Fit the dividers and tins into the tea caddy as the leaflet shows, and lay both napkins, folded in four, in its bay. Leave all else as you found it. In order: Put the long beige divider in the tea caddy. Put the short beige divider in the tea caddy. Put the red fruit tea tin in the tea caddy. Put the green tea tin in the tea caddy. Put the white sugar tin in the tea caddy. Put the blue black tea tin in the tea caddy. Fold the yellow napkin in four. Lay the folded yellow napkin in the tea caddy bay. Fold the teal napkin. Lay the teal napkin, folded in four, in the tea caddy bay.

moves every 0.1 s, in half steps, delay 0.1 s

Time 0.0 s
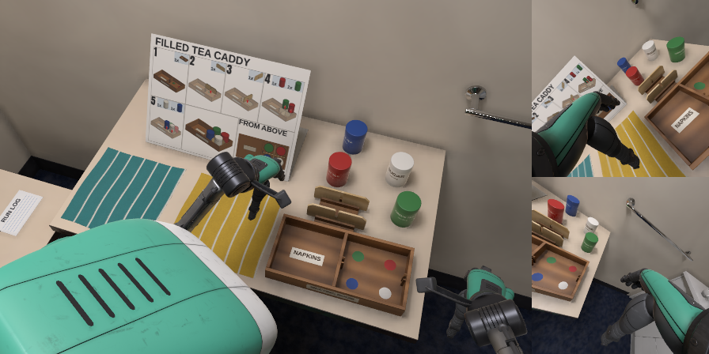C555 R592718331500600500551500586096t515488623i521606624m504606625r487607622l472604602e567631235 L502722394500600500449500414096t515512623i521394624m504394625r487393622l472396602e437738357

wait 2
Li501500500r500511501l500502501
Li502500500m501500500r500542494l502524507
Li502500500m502500500r502563467l506554496
Lm502500500r503549448l507560468
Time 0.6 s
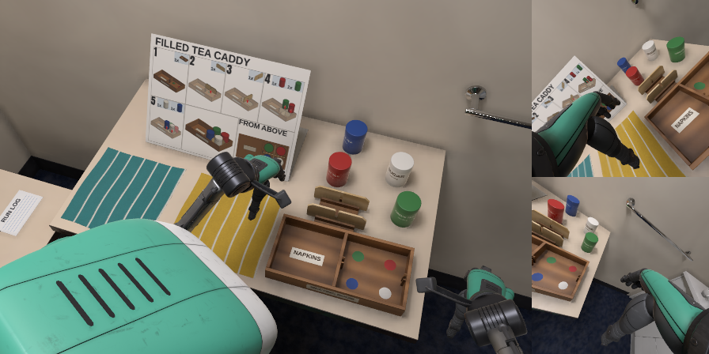C555 R592718331500600500551500586096t515488623i521606624m504606625r487607622l472604602e567631235 L502722394500600500449500414096t515512623i523395624m505394625r488440612l475426609e437738357

Ll504536455
Ll501509466
Ll500499488
Li500502501r500499495l501499494
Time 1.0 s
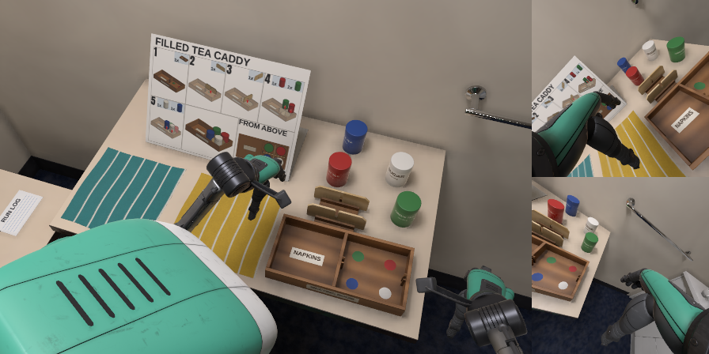C555 R592718331500600500551500586096t515488623i521606624m504606625r487607622l472604602e567631235 L502722394500600500449500414096t515512623i523394624m506394625r490461570l478461563e437738357

L510504502500498500500t500494501i500509501m500506500e500496506
L528512504500496500500t500489501i500514501m500512500e498490516
L546520508500492500500t500488501i501512500m500512500e501482526
L557524512500490500500t500488500i501510500m500512500e505476534
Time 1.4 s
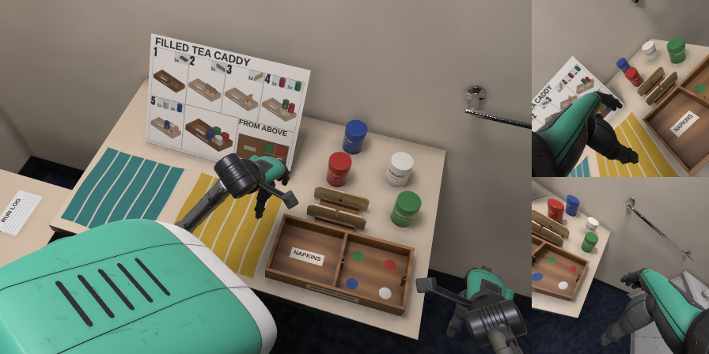C555 R592718331500600500551500586096t515488623i521606624m504606625r487607622l472604602e567631235 L507725394500600500452500412080t515502624i523409626m506405625r490460566l479461560e437736360

L565528515500490500500t500488500i500511500m500512500e511472536
L572534519501488498500t500487500i500511500m500512500e518468534
L574536520501488498500t500488500i500511500m500512500e525464532
L577534517501488498500t500489500i500512500m500512500e532462529
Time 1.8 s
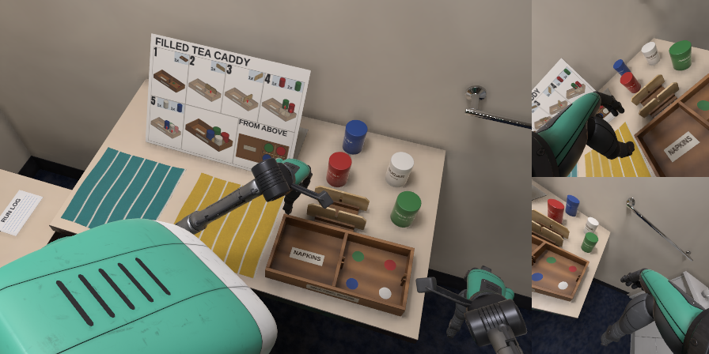C555 R592718331500600500551500586096t515488623i521606624m504606625r487607622l472604602e567631235 L522732398499600500460500409050t515486624i524422626m506420625r490460566l479461559e441729367

L576532515501488498500t500490500i500506500m500511500e537460526
L572532513501488498500t500493500i500505500m500505500e539458522
L561530514501490498500t500497500m500503500e536466513
L548522513501492498500t500500499
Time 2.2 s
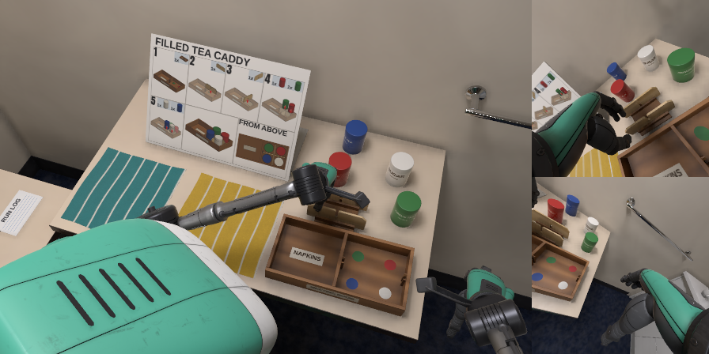C555 R592718331500600500551500586096t515488623i521606624m504606625r487607622l472604602e567631235 L537739402499600500468500405032t515477624i524430626m506430625r490460566l479461559e449721372

L531514507499494497500t500495499i500503499m500504499r500500499l500500499
Lt500499500i500500499m500501500r499500500l499500500
L502500501i500499500m500499500r500500501l500500501
Lr500500501l500500501
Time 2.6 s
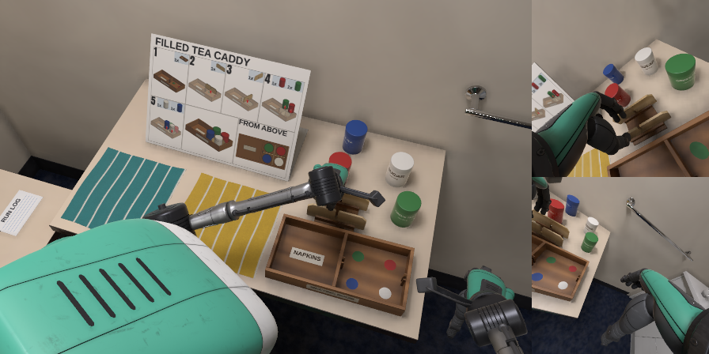C555 R592718331500600500551500586096t515488623i521606624m504606625r487607622l472604602e567631235 L541741403500600500470500405028t515475624i524432625m506432625r490460566l478461559e452719371

hold
L500506500
L499516497
L496526499
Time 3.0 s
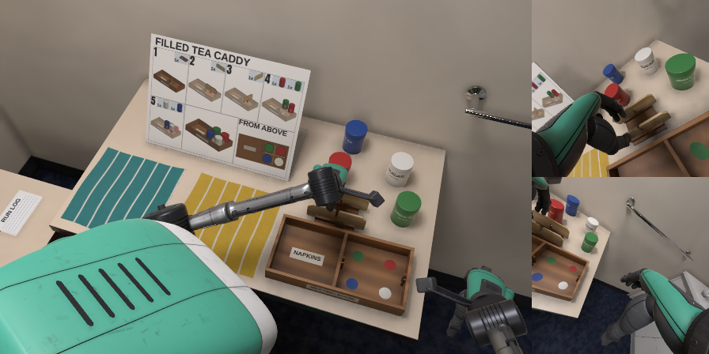C555 R592718331500600500551500586096t515488623i521606624m504606625r487607622l472604602e567631235 L541742403500600500470500405030t515476624i524431625m506430625r490460567l478461560e452720371

L494532498
L494536498
L497538497
L499534497
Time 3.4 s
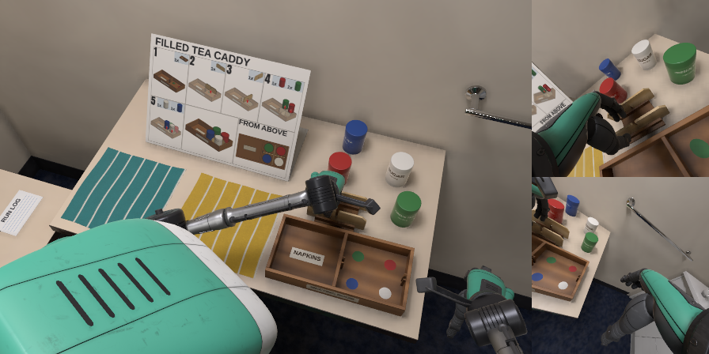C555 R592718331500600500551500586096t515488623i521606624m504606625r487607622l472604602e567631235 L540749402500600500470500405030t515476624i524431625m506430625r490460567l478461560e450722369

L499528496
L499516497
L498508499
hold
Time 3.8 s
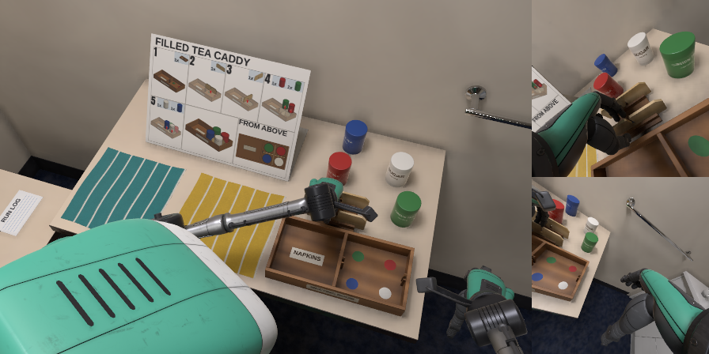C555 R592718331500600500551500586096t515488623i521606624m504606625r487607622l472604602e567631235 L540754402500600500470500405030t515476624i524431625m506430625r490460567l478461560e449725368

hold
Li500501500
Lt500495500i500505500m500505500
Li500505500
Li500505500m500505500
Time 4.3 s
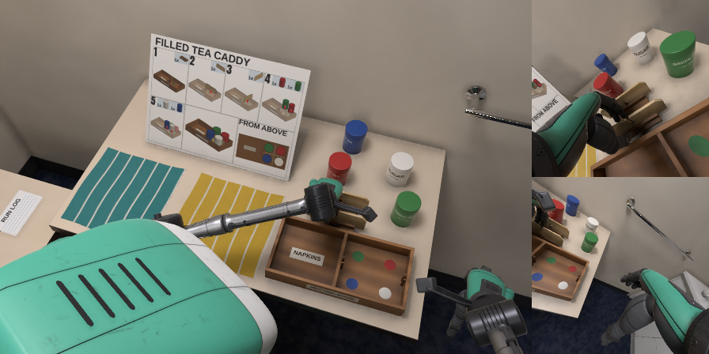C555 R592718331500600500551500586096t515488623i521606624m504606625r487607622l472604602e567631235 L540754402500600500470500405025t515473624i524434625m506433625r490460567l478461560e449725368

Lt500496500i500505500m500505500
Li500505500m500505500
Lt500496500i500506500m500505500
Lt500496500i500506500m500505500
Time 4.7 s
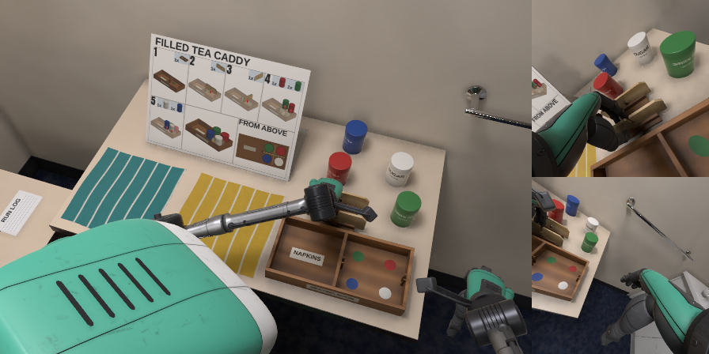C555 R592718331500600500551500586096t515488623i521606624m504606625r487607622l472604602e567631235 L540754402500600500470500405014t515469624i524440626m506439625r490460567l478461560e449725368

Lt500496500i500506500m500505500
Lt500496500i500506500m500505500
Lt500496500i500505500m500505500
Lt500499500i499502499m500503500
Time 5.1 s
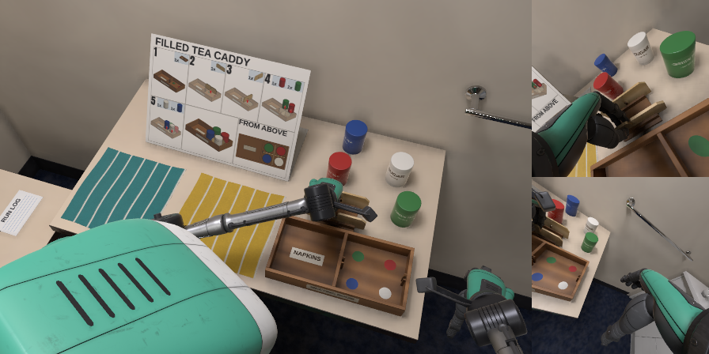C555 R592718331500600500551500586096t515488623i521606624m504606625r487607622l472604602e567631235 L540754402500600500470500405004t515465624i524446626m506446626r490460567l478461560e449725368

Lt501491497i498506497m500503498r500500498l500500499
L501500498t502483493i497509495m500507495r500500497l501500497
Lt502477490i497511495m499509494r500500497
Lt502479491r500500497l501499497
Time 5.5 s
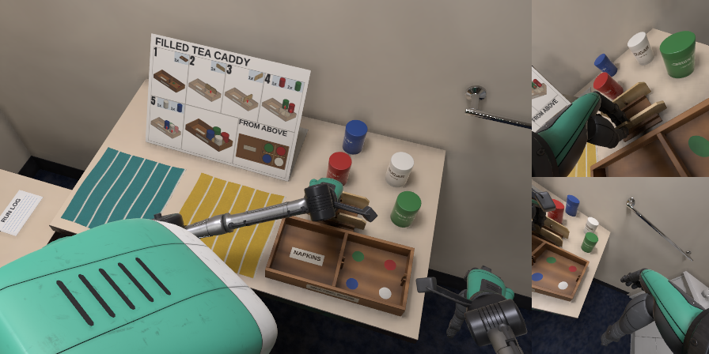C555 R592718331500600500551500586096t515488623i521606624m504606625r487607622l472604602e567631235 L540754402500600500470500405000t515462624i523447625m506447625r490460564l479461558e449725368

Lt502480492i497512495m499509495r500500497
Lr500500497l500500498
Lr500500497l500500498
hold
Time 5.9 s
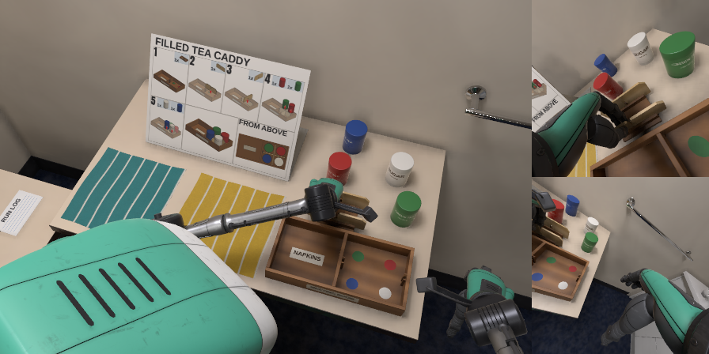C555 R592718331500600500551500586096t515488623i521606624m504606625r487607622l472604602e567631235 L540754402500600500470500405000t515462624i523447625m506447625r490460561l479460555e449725368

L498490499r500499497l500499498
L498478499
L498466499502500501500l500499498
L498460499r500499499l500499498
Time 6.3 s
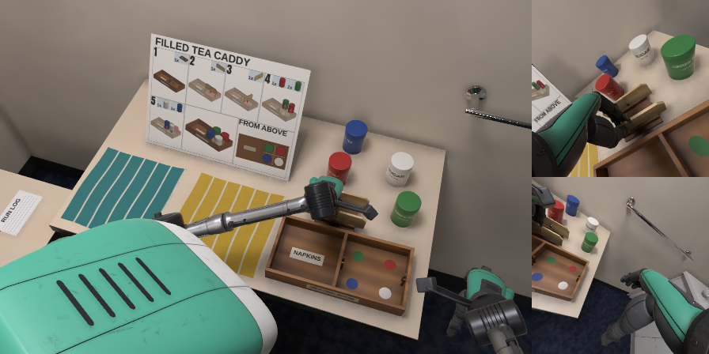C555 R592718331500600500551500586096t515488623i521606624m504606625r487607622l472604602e567631235 L540751402500600500470500405000t515462624i523447625m506447624r490459558l478459553e449724368

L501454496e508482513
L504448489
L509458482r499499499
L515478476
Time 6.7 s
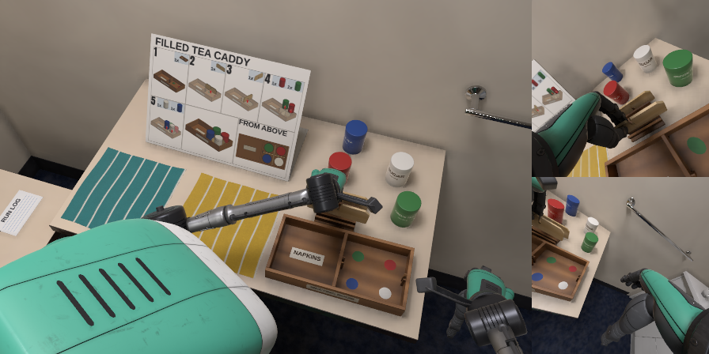C555 R592718331500600500551500586096t515488623i521606624m504606625r487607622l472604602e567631235 L541741400500600501470501405000t515462624i523447625m506447624r490458557l478458551e452720370

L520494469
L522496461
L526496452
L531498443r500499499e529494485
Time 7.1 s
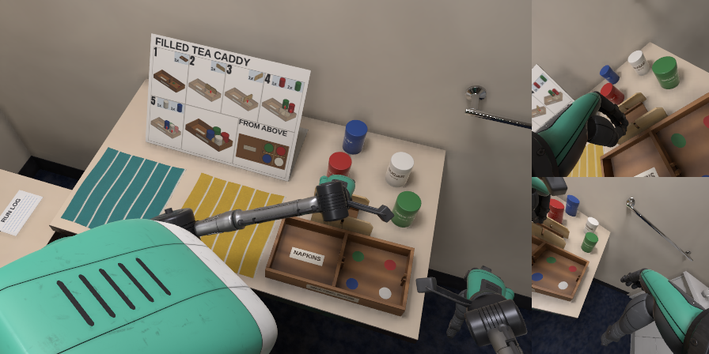C555 R592718331500600500551500586096t515488623i521606624m504606625r487607622l472604602e567631235 L545740393500600501470500405000t515457622i522450624m506451622r490458556l478458551e455720368

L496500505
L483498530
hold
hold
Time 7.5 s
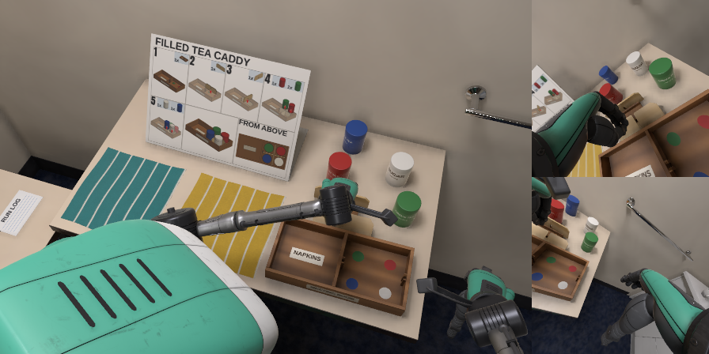C555 R592718331500600500551500586096t515488623i521606624m504606625r487607622l472604602e567631235 L545739392500600501470501405000t515457622i522450624m506451622r490457556l478458551e457719368

hold
L501504503497500501500
L499506508493500502500t502493497i500502499m500499500r500500501l500500501
L500508513490500503500t500513502i502485502m501483503r500502506l501503503
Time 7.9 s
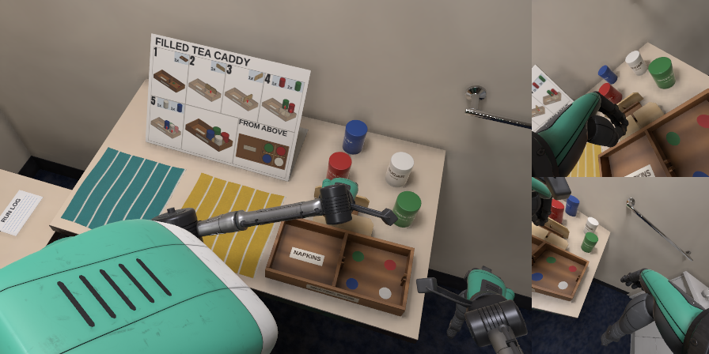C555 R592718331500600500551500586096t515488623i521606624m504606625r487607622l472604602e567631235 L545740392499600499470499405000t515457622i522450624m506451623r490457556l478458551e457719368

L499508515489500502500t500530503i504470502m501471503r500502505l501502507
L499508515486500503500t500533503i501471501m500470502r500502507l500501504
L500508517486500503500t500521500i499481499l500500502
L500510517486500503500r500500504l500500502
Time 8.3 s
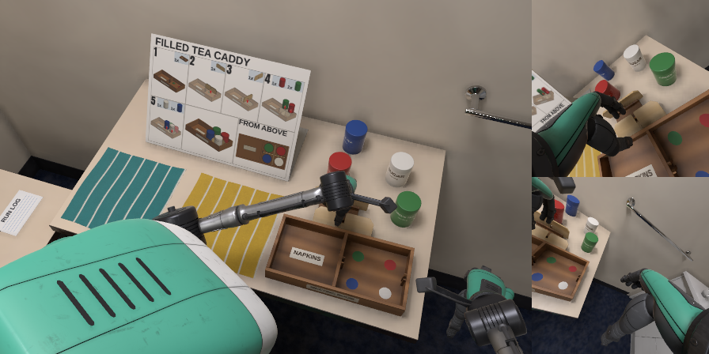C555 R592718331500600500551500586096t515488623i521606624m504606625r487607622l472604602e567631235 L545742395496599489470488405055t515488625i524419626m506418626r490460564l478461556e458718369

L498512516486500503500
L497512514488500504500
L498512512488500504500t500501500l500500501
L498510510490500503500e504486508
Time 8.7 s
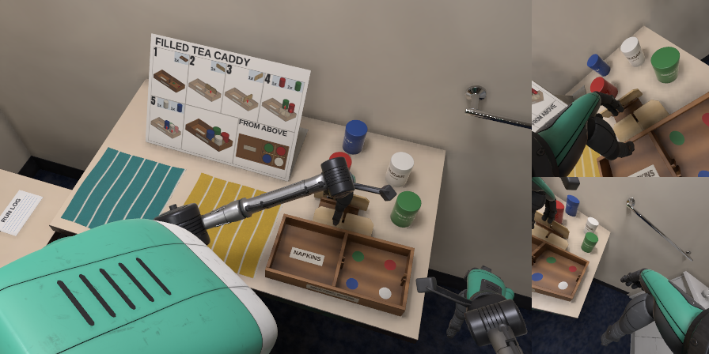C555 R592718331500600500551500586096t515488623i521606624m504606625r487607622l472604602e567631235 L545745398494598480471479407059t515490624i524416625m506416626r490460566l478461558e459717369

L500506506492500504500l501500501
L501502504
L500500500498500499500
L500498500
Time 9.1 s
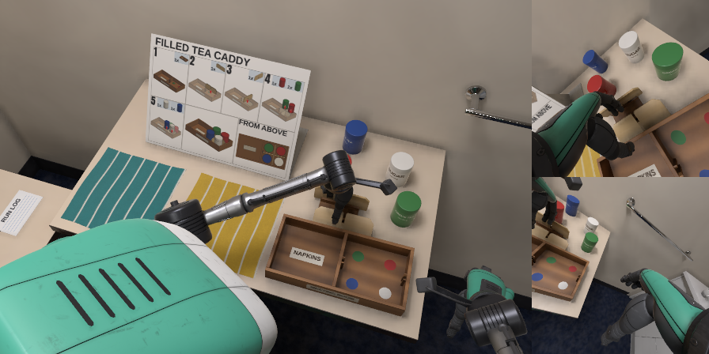C555 R592718331500600500551500586096t515488623i521606624m504606625r487607622l472604602e567631235 L545746399492597475471474408060t515491624i524416625m506416626r490460566l479461559e460714370

hold
hold
L500502500
L499508497
L499510497
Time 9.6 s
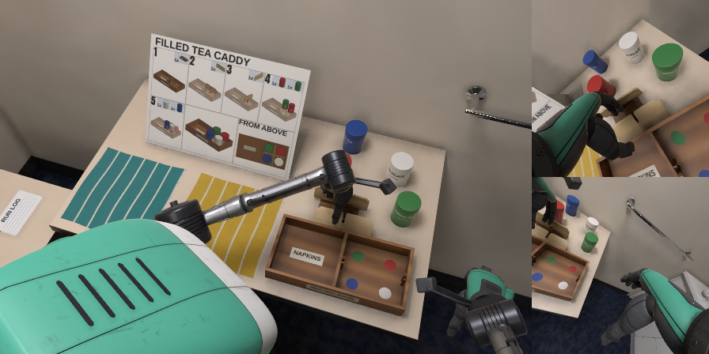C555 R592718331500600500551500586096t515488623i521606624m504606625r487607622l472604602e567631235 L545746399492597475471474408060t515491624i524416625m506416626r490460566l479461559e460714370

L498510499
L498512499
L499512497
L501510498
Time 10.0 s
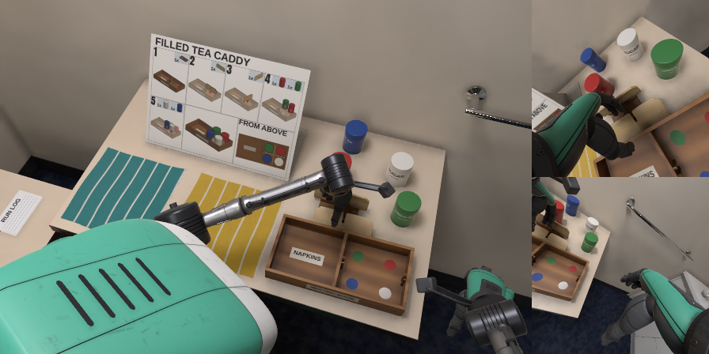C555 R592718331500600500551500586096t515488623i521606624m504606625r487607622l472604602e567631235 L544749399492597475471474408060t515491624i524416625m506416626r490460566l479461559e459716369

L500510500
L500512500
L498512499
L499512497e497500503
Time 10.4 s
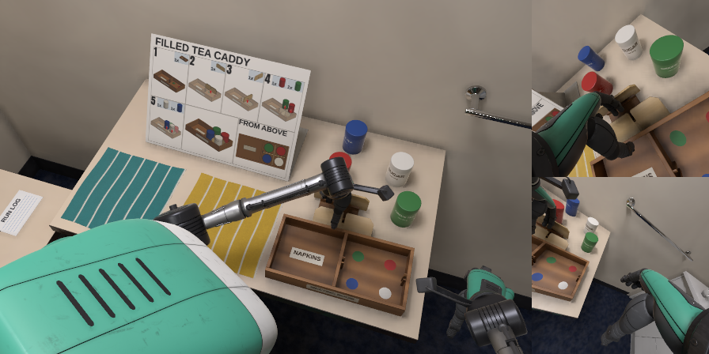C555 R592718331500600500551500586096t515488623i521606624m504606625r487607622l472604602e567631235 L545751399492597475471474408060t515491624i524416625m506416626r490460566l479461559e459717369

L499510497
L500510500
L500512500
L500510500
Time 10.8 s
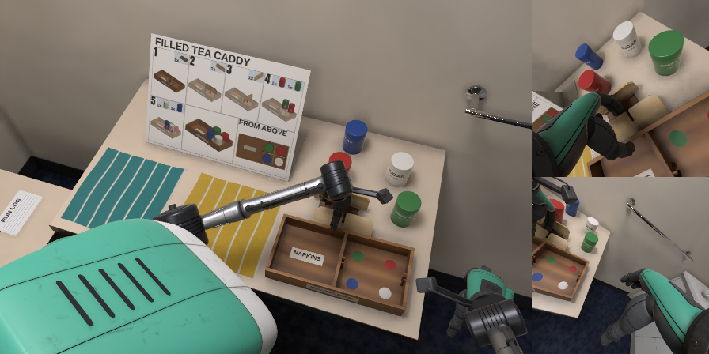C555 R592718331500600500551500586096t515488623i521606624m504606625r487607622l472604602e567631235 L545754398492597475471474408060t515491624i524416625m506416626r490460566l479461559e459717369

L498510499
hold
hold
L499500502
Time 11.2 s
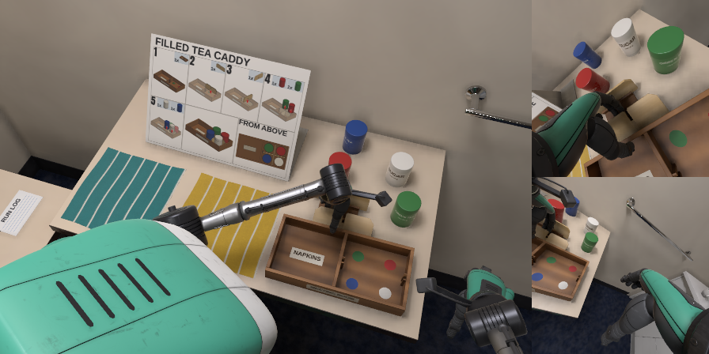C555 R592718331500600500551500586096t515488623i521606624m504606625r487607622l472604602e567631235 L544755398492597475471474408060t515491624i524416625m506416626r490460566l479461559e458718368

hold
Lm500499499
hold
Lt500497500i500502500m500502500
L501500503497500501500t500491500i500507500m500508500
L501500503495500502500t500487500i500512500m500512500
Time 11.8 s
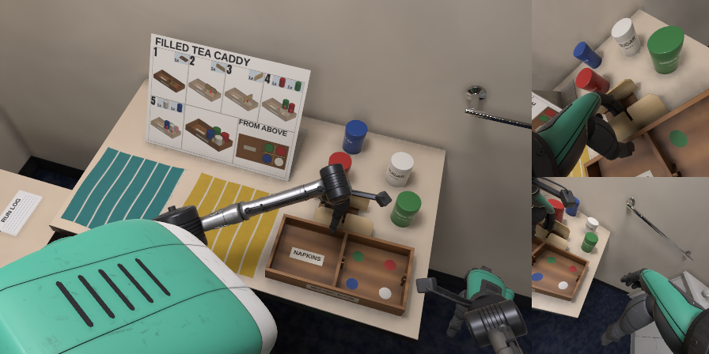C555 R592718331500600500551500586096t515488623i521606624m504606625r487607622l472604602e567631235 L544755398492597475471474408059t515490624i524416625m506417625r490460566l479461559e458718369

L502500501495500502500t500489500i500512500m500512500
L500500500493500502500t500490500i500511500m500505500
L500500500493500502500t500503500i500506500m500505500
L499500502493500502500t500499500i500500499m500501500e502490507
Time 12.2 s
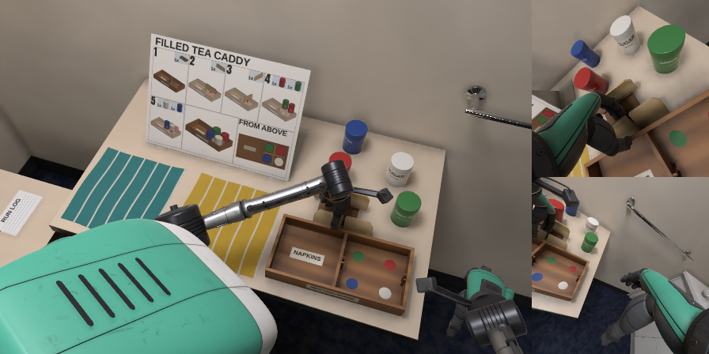C555 R592718331500600500551500586096t515488623i521606624m504606625r487607622l472604602e567631235 L544755398491595471472469409033t515479625i524432626m506430625r490460566l479461559e460716368

Lt500493499i500503499m500505499r500500497l500500498
L499500502496500501500e498488510
Lt501492499r500500497l500500497
Lt501493499i500503500m500502500r500500497
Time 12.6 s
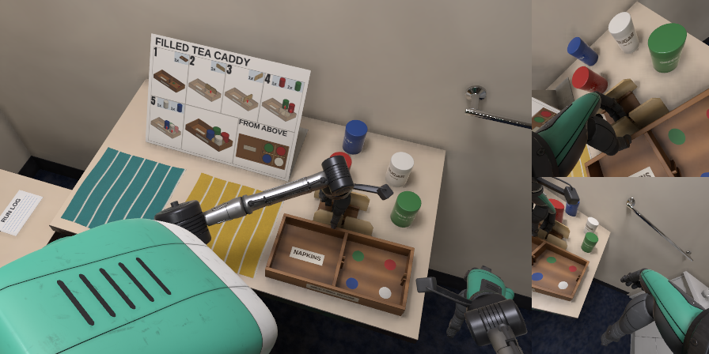C555 R592718331500600500551500586096t515488623i521606624m504606625r487607622l472604602e567631235 L544755398490594468472466410027t515477624i524435625m506435624r490460564l479461558e460714370

Lm500502500r500500497l501500498
Lt501494499r500500497l501499498
Lt500498501i500497501m500497501r500500505l500500504
hold
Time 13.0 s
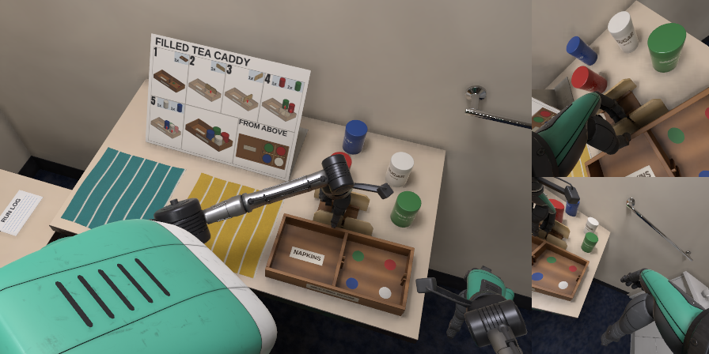C555 R592718331500600500551500586096t515488623i521606624m504606625r487607622l472604602e567631235 L544755398490594467472465411022t515474624i524437625m506437624r490460560l479460555e460714370

L500502500t500498500
Li500499500
Lt500494499i500503500m500502500
L500502500499500502500t500493500i500506500m500505500
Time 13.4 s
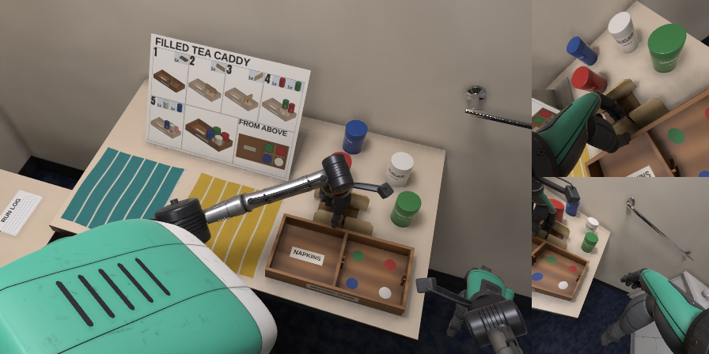C555 R592718331500600500551500586096t515488623i521606624m504606625r487607622l472604602e567631235 L544755398490594467472465411025t515474625i524434626m506434625r490460566l479461560e460714370

L499502502497500501500i500506500m500505500
L501502504495500502500t500493500m500505500
L501502504495500502500t501491498i500504499m500502499r500500499l500500499e504488506
L501502503495500502500t500494499i500501500m500501500r500501500l500501500
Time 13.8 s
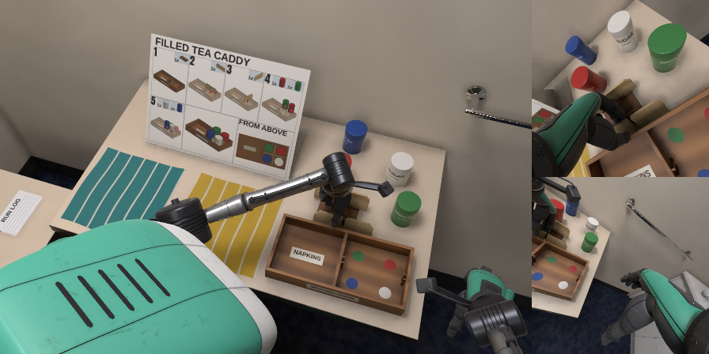C555 R592718331500600500551500586096t515488623i521606624m504606625r487607622l472604602e567631235 L544755399489593465472463411017t515471626i524440626m506439625r490460566l479461560e461713370

L501502503493500502500t501494498r500500501e504484508
L502504501493500502500t500497499i500499500r500500501
L501502503493500502500e504484506
L500502500493500502500t500501501l500499500
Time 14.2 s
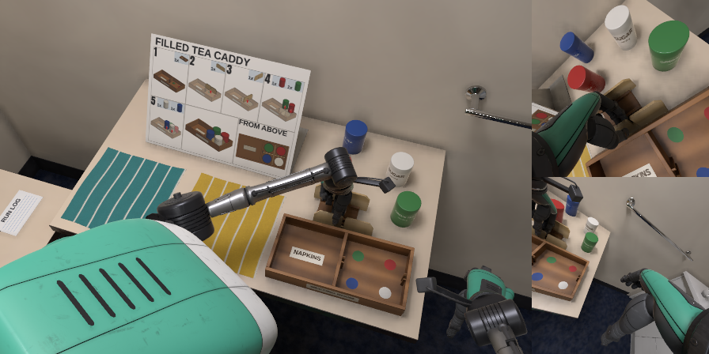C555 R592718331500600500551500586096t515488623i521606624m504606625r487607622l472604602e567631235 L545756399487591460473458414009t515465624i524441625m506440625r490460567l479462560e462709372

L498504499495500502500
L499506497e501494503
L499506496
L499504497
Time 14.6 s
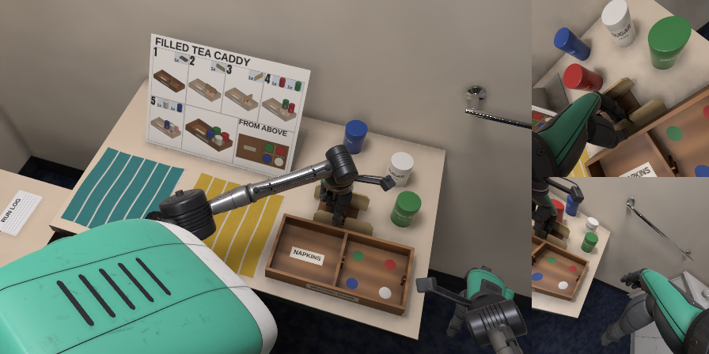C555 R592718331500600500551500586096t515488623i521606624m504606625r487607622l472604602e567631235 L545757399486589457473455415010t515466625i524441625m506440625r490460567l478461560e463708372

L499502497498500499500
hold
hold
Lt500493500i500505500m500505500
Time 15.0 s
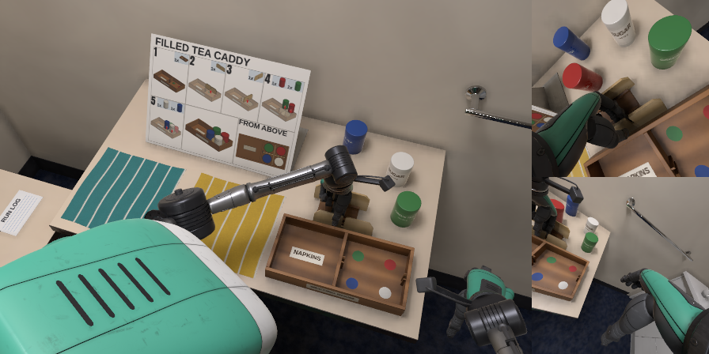C555 R592718331500600500551500586096t515488623i521606624m504606625r487607622l472604602e567631235 L545757398486589457473454415010t515466625i524441625m506440625r490460567l478461560e463708372

hold
Lt500493500i500506500m500505500
Lt500498499i499507499m500501499
Lt500495498i499503499m500503499r500500499
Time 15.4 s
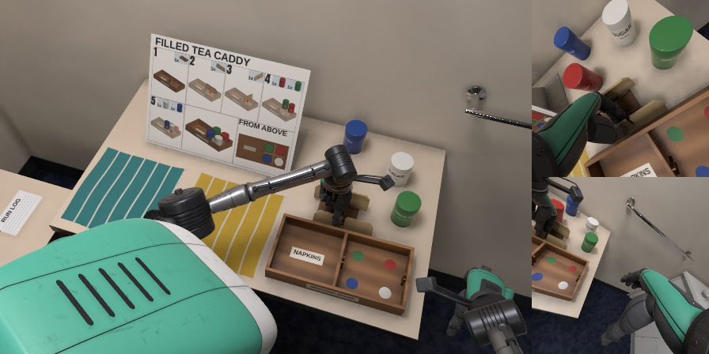C555 R592718331500600500551500586096t515488623i521606624m504606625r487607622l472604602e567631235 L544757399487589457473455415002t515461626i524443626m506444626r490460567l478461560e463708372

Lt501490497i499505498m500504498r500500497l501500498
Lt501490497m500505498
Li499506498r500500497l501500497
Lm499505498r500500497
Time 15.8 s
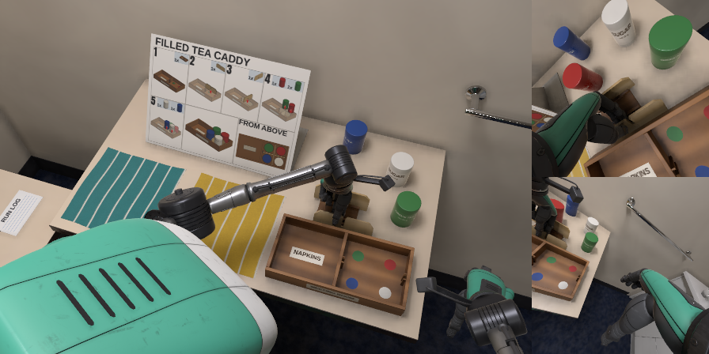C555 R592718331500600500551500586096t515488623i521606624m504606625r487607622l472604602e567631235 L544757398486589457473454415001t515460625i524444626m507444626r490460564l479461558e463708372

L501500498r500500497l500500498
L502498501r500500497l500500498
L501494503
L501490503r500499498l500499498
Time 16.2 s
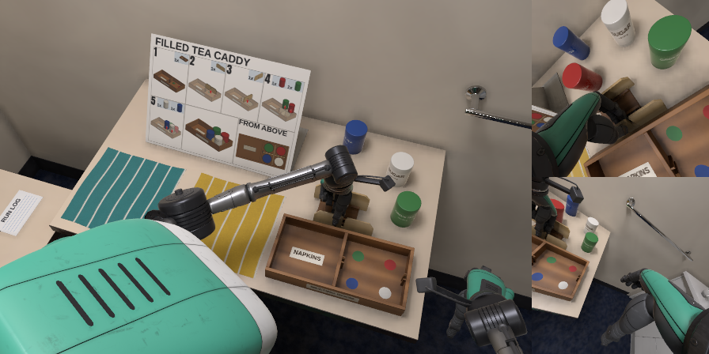C555 R592718331500600500551500586096t515488623i521606624m504606625r487607622l472604602e567631235 L545757398486589456473454415001t515460625i524444626m506444626r490460561l479460555e463708372

L501490503e499488508
L501492504
L501494504r500499499l500499499
hold
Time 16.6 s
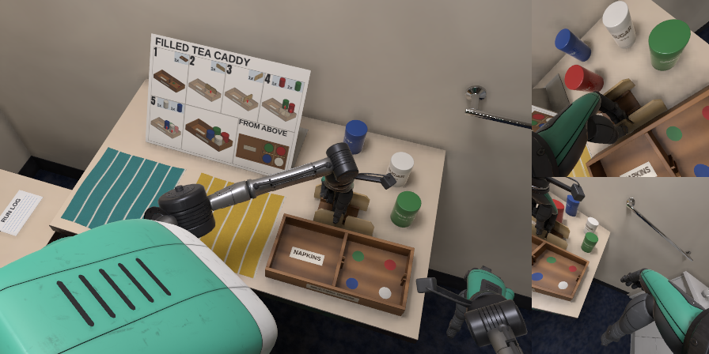C555 R592718331500600500551500586096t515488623i521606624m504606625r487607622l472604602e567631235 L545755399486589456473454415001t515460625i524444626m506444626r490459559l479459553e463706373

hold
Lr499499499l500500499
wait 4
L501490504504500499500
L502482507507500498500
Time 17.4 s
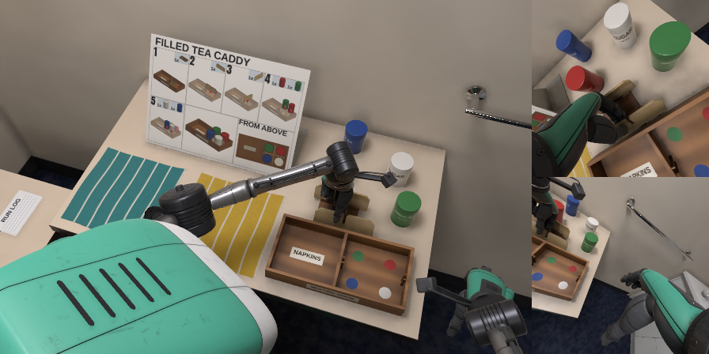C555 R592718331500600500551500586096t515488623i521606624m504606625r487607622l472604602e567631235 L545755399486589457473454415001t515460625i524444626m506444626r490458557l478459552e463705373

L502476507508500496500
L501478504510500497500e490492511
L499478502511500498500
L499478497512500496500
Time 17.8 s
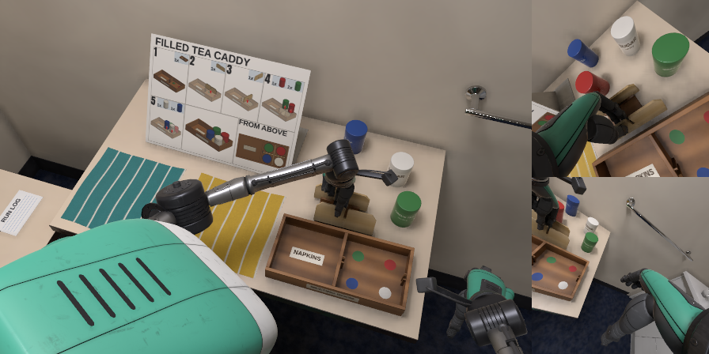C555 R592718331500600500551500586096t515488623i521606624m504606625r487607622l472604602e567631235 L545750401488593464472462412001t515460625i524444626m506444626r490458557l478459552e461704375

L498478495512500496500
L498478495512500496500
L499476496512500496500
L499478496514500497500
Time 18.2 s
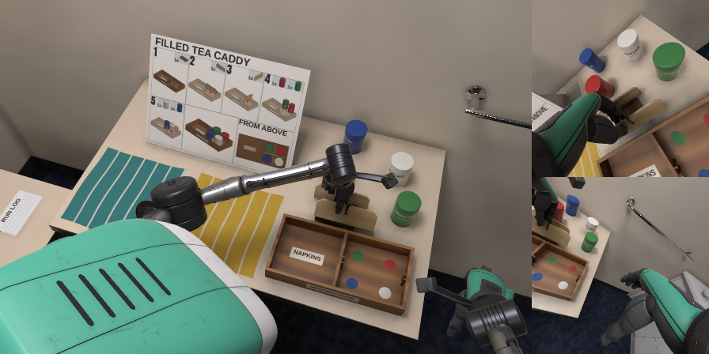C555 R592718331500600500551500586096t515488623i521606624m504606625r487607622l472604602e567631235 L545746400491595472471470409001t515460625i524444626m506444626r490458557l478459552e459705377

L499480496515500495500
L500482494515500495500
L500486494515500495500
L502488490514500497500
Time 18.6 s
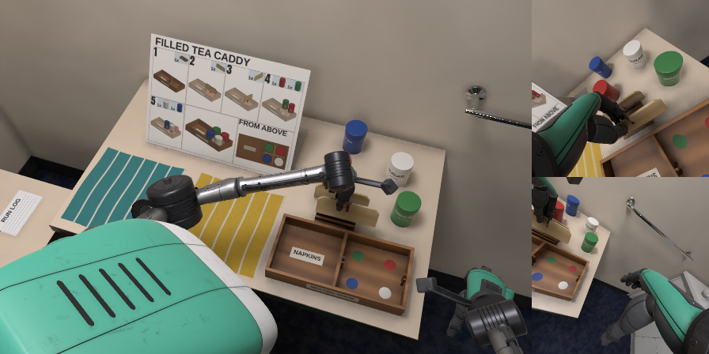C555 R592718331500600500551500586096t515488623i521606624m504606625r487607622l472604602e567631235 L546741400495599484470483406001t515460625i524444626m506444626r490458557l478459552e456705378

L507490481511500498500
L513490471510500497500
L519492460508500496500
L521492452507500498500
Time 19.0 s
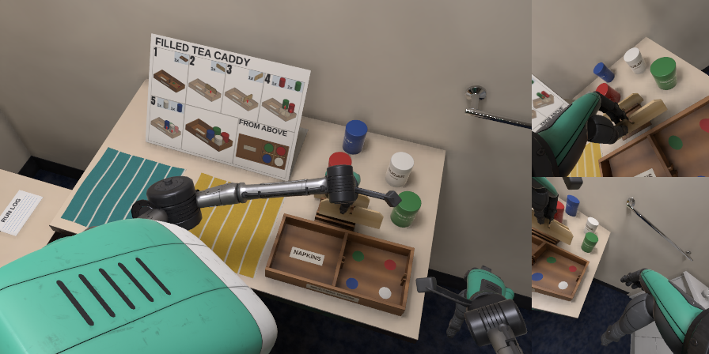C555 R592718331500600500551500586096t515488623i521606624m504606625r487607622l472604602e567631235 L548740394497600491470491405001t515460625i524444626m506444626r490458557l478459552e457706377

L522494451509500499500
L521498452508500496500
L516502457505500498500
L512502460505500498500e514500490
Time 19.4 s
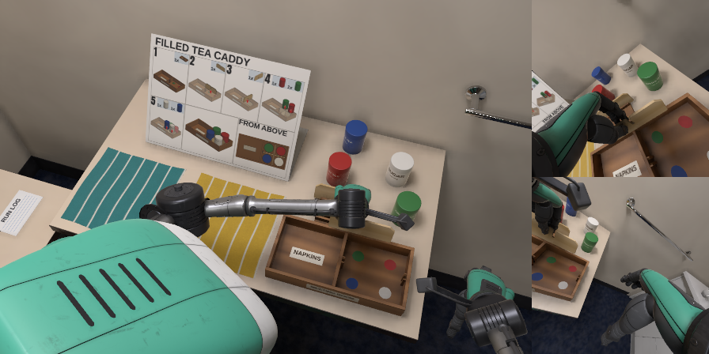C555 R592718331500600500551500586096t515488623i521606624m504606625r487607622l472604602e567631235 L552739386499600496470496405001t515460625i524444626m506444626r490458557l478459552e461707374

L512502462
L511502464503502499500e512492496
L511504464504502499500e513482498
L512504466e515478501
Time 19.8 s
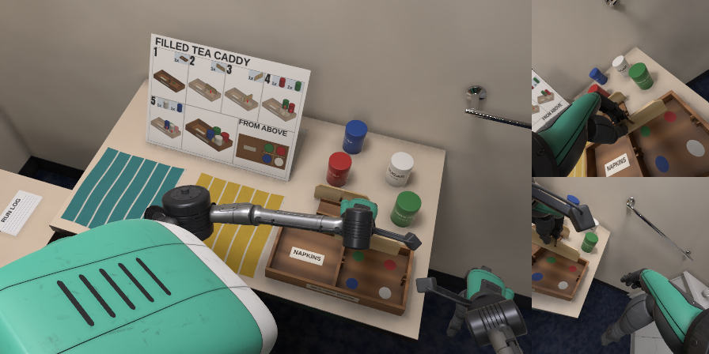C555 R592718331500600500551500586096t515488623i521606624m504606625r487607622l472604602e567631235 L555740378500600499469499405001t515460625i524444626m506444626r490458557l478459552e463706373

L512504468503500499500e515478499
L509508469503500499500e513480500
L510506472503500497500e511482498
L509508476
